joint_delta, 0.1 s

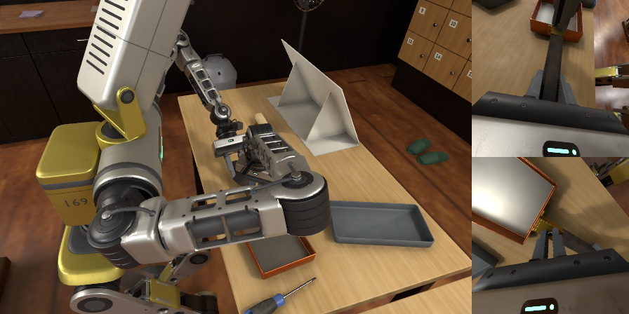R joints 105 12 -107 108 -80 72 -144, 345 12 65, 0 0 -100, -84 55 0, 10. L joints -63 111 26 130 -22 13 -97, 320 133 35, 16 -80 -57, -98 -20 0, 29. Torso joints 295. Base. Camera 177 -550 732, 14 73 -67, 98 -18 1

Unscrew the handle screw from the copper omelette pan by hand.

R500500500500500500500515 L500500500500500500500471 B500500500
